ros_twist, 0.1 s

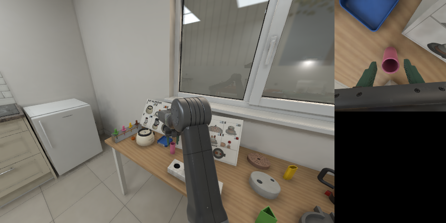R 463 404 89, 0 0 -100, 72 -69 0, 56. Base. Camera -93 56 595, 76 54 -37, 58 -81 0

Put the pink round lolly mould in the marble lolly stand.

twist: {linear: {x: 0.003, y: -0.002, z: -0.063}, angular: {x: 0.00, y: 0.00, z: 0.00}}
gripper: {position: 0.056}
cmd_vel: {linear: {x: 0.000, y: 0.000}, angular: {z: 0.00}}
